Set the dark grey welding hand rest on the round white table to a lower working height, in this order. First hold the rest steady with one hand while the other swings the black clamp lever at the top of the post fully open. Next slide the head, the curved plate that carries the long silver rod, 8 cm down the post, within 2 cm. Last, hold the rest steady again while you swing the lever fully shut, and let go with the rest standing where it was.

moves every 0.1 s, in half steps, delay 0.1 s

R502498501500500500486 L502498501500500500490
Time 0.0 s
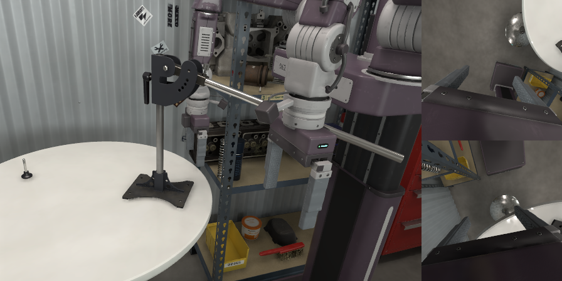C524 R496617479500600500531500405110e507487483 L540581365500600500468500595110e562456384

R492480497501506496500 L498488503499500502500
R479450488501518491463 L490472503496502505476
R470424480501528486500 L484450505496506509500
R467410474499538482485 L479430509493508513490
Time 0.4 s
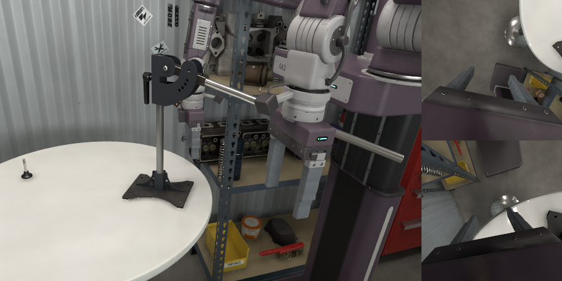C524 R493611478505600500523499403073e508483484 L538577365498600498469501595086e563454385

R467408471495542479500 L477422515493510517500
R470412473494544481488 L476422520493510517492
R470418476493544483500 L478422524493510517500
R470424473490544483489 L480422528494510518493
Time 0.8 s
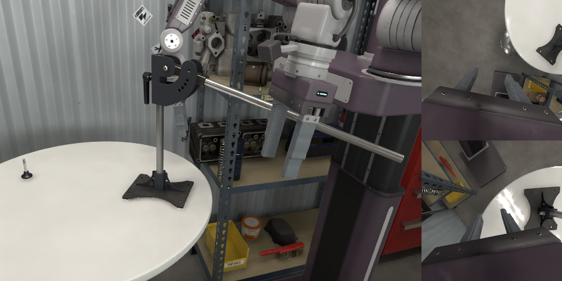C524 R486594472516599495497495400046e511475486 L534563368487599494475502597068e572443394

R471430472490544483500 L478424531494512518500
R474434471490544483490 L477424532496514519493
R475438470487544483500 L476428537496518519500
R472440470487544483496 L473434540496520522500
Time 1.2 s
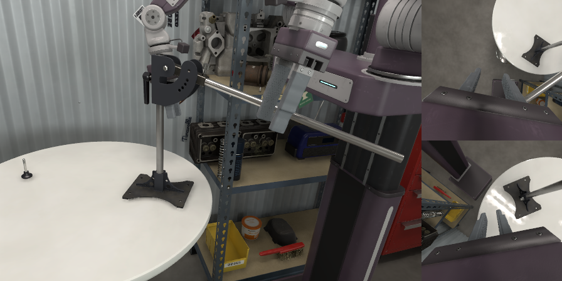C524 R480579467524595482465491407025e511472490 L529547374473596491483504598054e584436405

R470440466487544483500 L470440548498522520500
R471442462485544484500 L466444557499524519500
R471444459485544484500 L465452566501528518500
R472448457486544482500 L462458573503530517503
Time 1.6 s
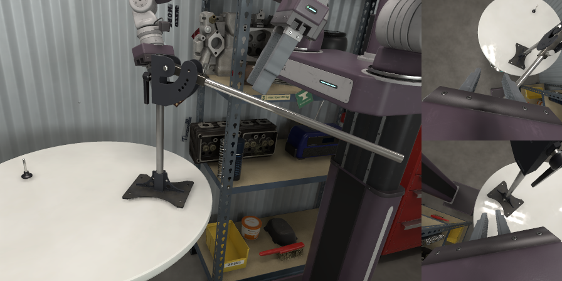C524 R474567459526590465436489424021e510473493 L523534384459591494497505600054e595433412

R473450456486544482500 L456468582504534515500
R475452457484544481500 L450478590507536515497
R476454458484540481500 L447488587509536511500
R479460458486536482500 L444496580510534510500
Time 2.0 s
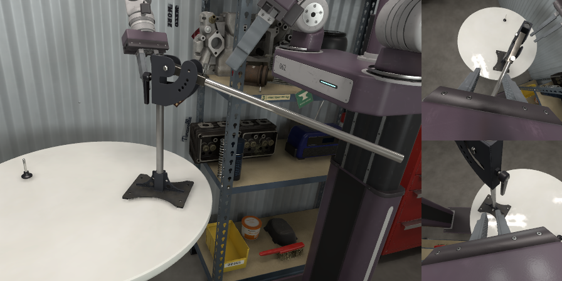C524 R467556450524583449415492449021e509474495 L514527401449586507520504598057e597432415

R485468462489528485500 L447500566509528509500
R492474470491522489500 L455502549507522507500
R499482482493514493500 L470502530504514505500
R501490491
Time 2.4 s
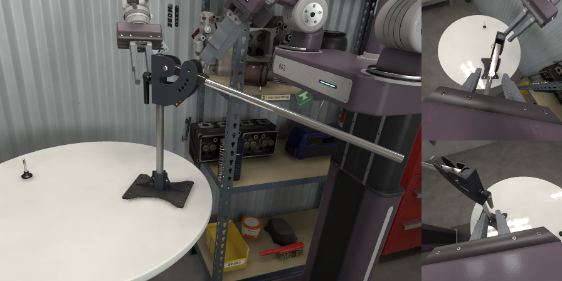C524 R463549442520575437405500470021e509475495 L502528415448582522541501591053e588434413

hold
L504498501502500501500
hold
R502500501
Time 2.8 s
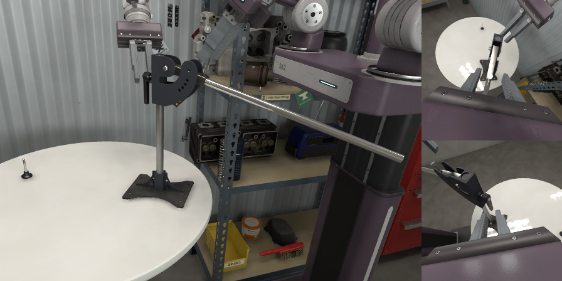C524 R463548441520574436404500471021e509475495 L501528416448582523542501591053e587434413

hold
hold
R504498501
L504496501
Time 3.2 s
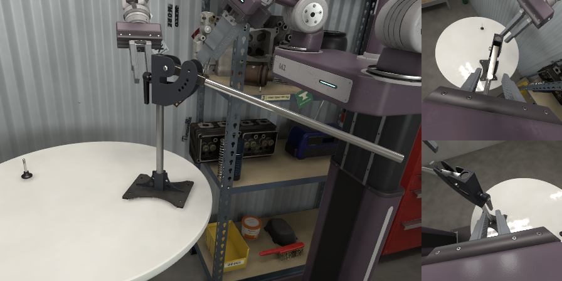C524 R463548441520574436404500471021e508475495 L501528416448582524542500591053e587434413

hold
hold
hold
R509514484 L480534510
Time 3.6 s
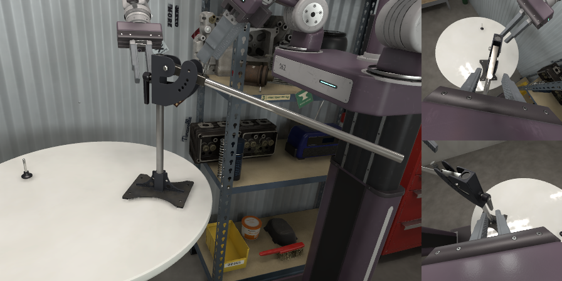C524 R463548442520574436404500471021e509475495 L501528416448582524542500591053e587434413

R515530469 L458566521
R514538463 L449576522
R512538467 L453568520
R512530474 L467550515
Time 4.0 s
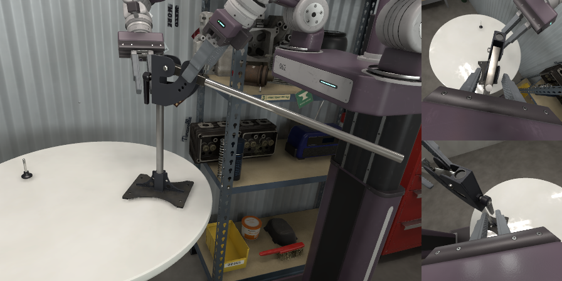C524 R465553436520574436404500471021e508477492 L494539420448582524542500591053e575438412

R511520481 L482530511499500502460
R511512488 L495512506499500502460
R509506494 L502502501500500503460
R504502498 L503498500502500501460
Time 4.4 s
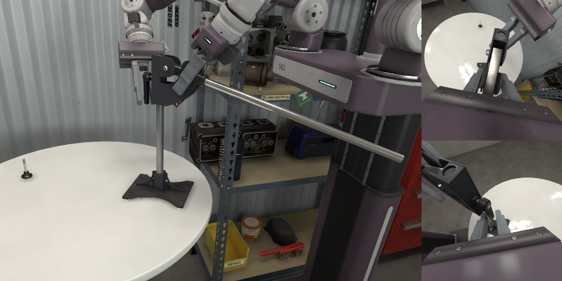C524 R467559432520574436404500471021e508479489 L488546422448582523542501591031e566443412

L503500502500500500490
L504498505500502500490
R503498502500502500479 L502498504500502500490
hold
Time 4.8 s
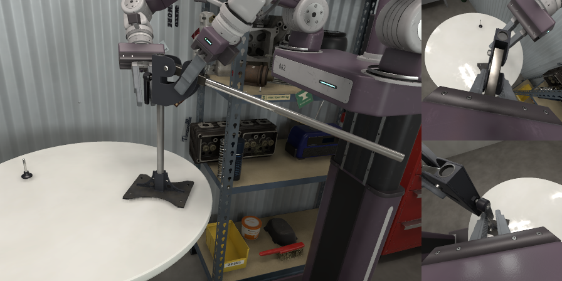C524 R466560431520574436404500471021e508479489 L489547422448582524542500591029e566443412

hold
hold
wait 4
R499496494485498507500
R496494485471498513500
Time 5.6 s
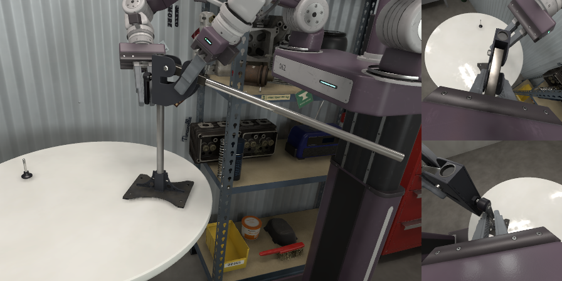C524 R467560431519574436404500472014e508479489 L488547422448582524542500591029e566443412

R490490476457500518500
R487486466447500526500 L504498505
R485480462438502531500
R484472461433502535500
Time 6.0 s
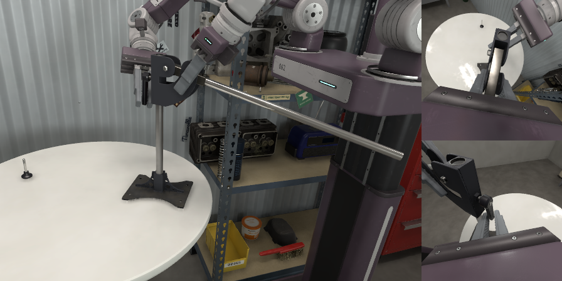C524 R465559428514560421405487472016e506482493 L488547422447582523540500592029e566443412

R486464465431502537500
R490460470436500540507
R494464478458496554500
R496466482481494570500
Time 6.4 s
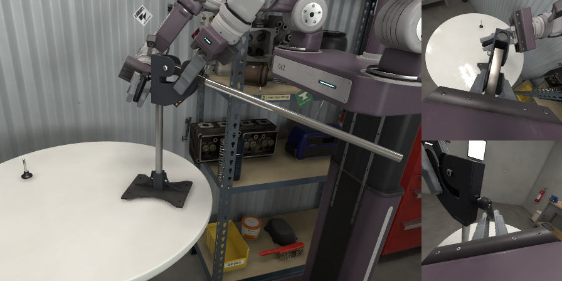C524 R461554421504516401413452489015e503496495 L488546422448582523541501591029e566442412

R499470487494494577500
R503474492495492575500
R504476495496492574500
R503480500496492574500
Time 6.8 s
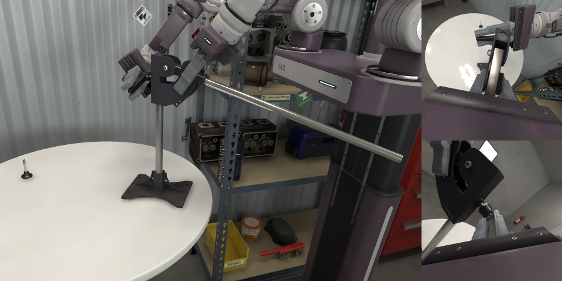C524 R460548418503509400450414490015e503496494 L488547422448582523542501591029e566443412

R503482500496492574500
R503480500496492574500
R504480501495494575500
R503478502495494575500
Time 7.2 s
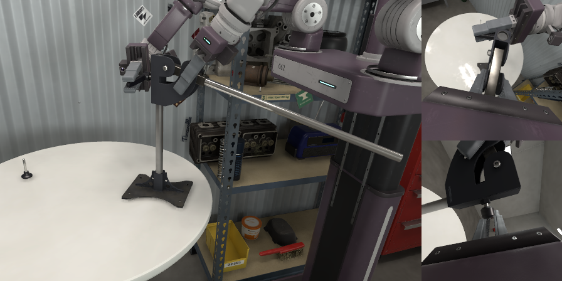C524 R459544417504510401502400490014e503493493 L488547422448582523542500591029e566443412

R504476505498492575500
R505476506496492574500
R506474509497494569500
R507474510497494562500
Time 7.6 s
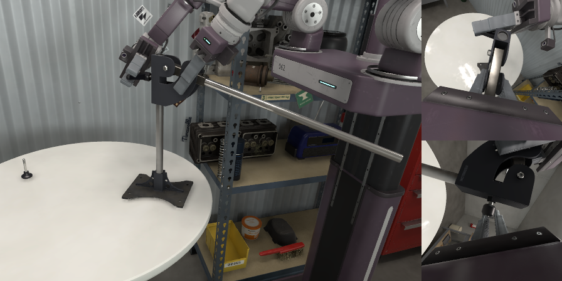C524 R459541417504510401548413493015e504490494 L488547422448582524542500591029e566443412

R507482507499496539500
R504492505499498514500
hold
hold
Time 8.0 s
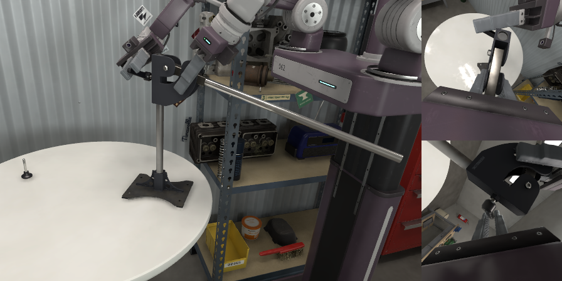C524 R460538418503511401576435495016e505486494 L488547422448582524542501591028e566443412

R504508501 L507512500
R503524500 L507528500
R502542501 L507546500
R500556503 L506558502
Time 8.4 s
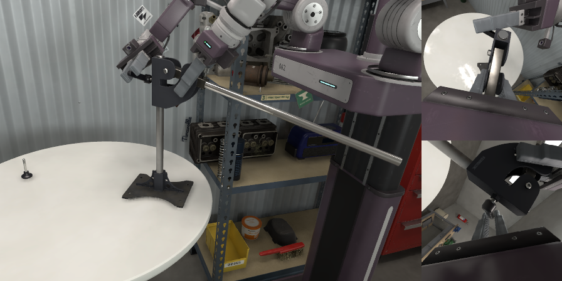C524 R460540418503510401576435496016e504489494 L488549422447581524542501591028e564444412

R502562504 L506564502
R503562502 L507562500
R503550502 L507550500
R503536502501500496500 L507536500
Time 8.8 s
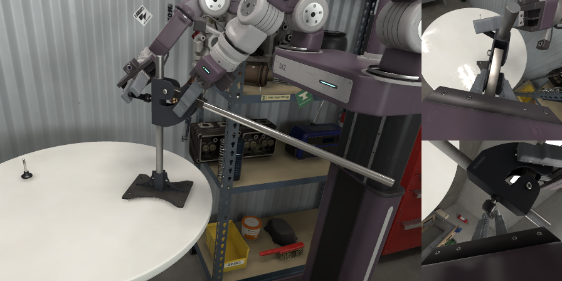C524 R460552418503510401576435496016e503500494 L488561422446581524542500591029e556450410

R502526501502502474500 L507518500
R501524498502504450500
R502524497503504435500
R504522498504506429500 L506500502
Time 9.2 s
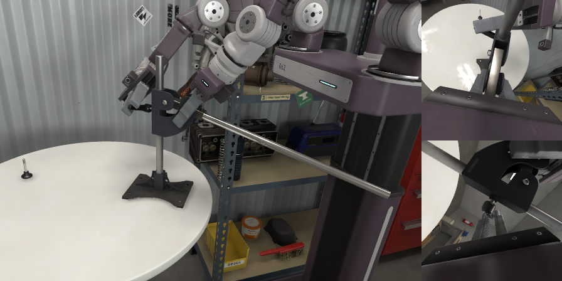C524 R459558417503510401563422495015e503507493 L488566422447581524542500591029e553453410

R506520499504506426500 L506498502498500499500
R506518502504508426500
R506516502504508426500
R506516502504506426500
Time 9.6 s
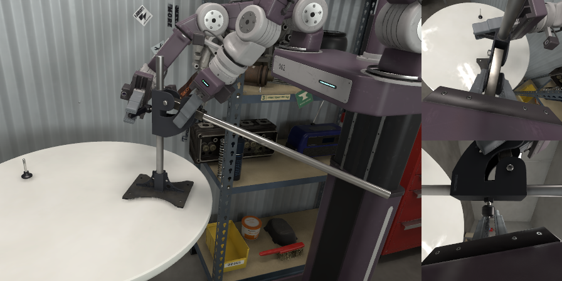C524 R459562417504509400522403492014e503512493 L488566422447581524542500591029e553453410

R509516501504506426500
R510516503504508426500
R509518504504508426500
R509520509504508426490
